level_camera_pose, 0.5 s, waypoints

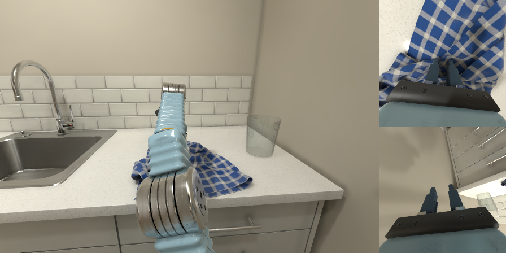R 321 214 74, 32 76 56, -87 0 50, 30. L -71 271 548, -10 98 18, 89 0 46, 22. Camera 1204, 0 29 96, 100 0 0
R580553268532576556413500550030 L482568387490598518589500546022

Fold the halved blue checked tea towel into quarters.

L482568387490598518589500546007
